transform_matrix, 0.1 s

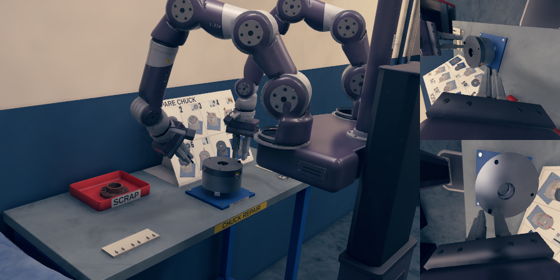R 355 -36 136, 0 0 -100, 95 32 0, 21. L 374 188 173, 2 -71 -71, -2 71 -71, 4. Base. Camera -486 1050 616, 64 -71 -30, -73 -68 7
right matrix: -0.317 0.948 -0.003 0.355 0.948 0.317 0.004 -0.036 0.005 -0.002 -1.000 0.136; gripper: 0.021
left matrix: -1.000 -0.021 0.015 0.374 -0.025 0.706 -0.707 0.188 0.004 -0.708 -0.707 0.173; gripper: 0.004
base: 0.000 0.000 0.000

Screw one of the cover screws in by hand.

right matrix: -0.553 0.833 -0.005 0.355 0.833 0.553 0.002 -0.039 0.004 -0.003 -1.000 0.139
left matrix: -1.000 -0.020 0.017 0.374 -0.026 0.706 -0.707 0.188 0.002 -0.708 -0.707 0.173; gripper: 0.000
